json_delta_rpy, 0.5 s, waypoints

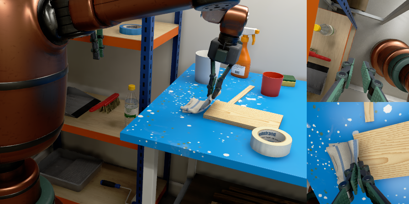R 412 -564 72, 0 15 -99, -5 -99 -15, 3. L 439 -97 135, 6 -4 -100, -100 -3 -5, 20. Camera -709 -777 522, 85 33 -41, 38 -92 5

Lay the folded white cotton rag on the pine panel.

{"right": {"position": {"x": -7.6, "y": -126.4, "z": -10.9}, "rotation": {"roll": 7.1, "pitch": -0.4, "yaw": -2.1}, "grip": 0.00}, "left": {"position": {"x": -0.2, "y": 0.1, "z": 0.0}}}
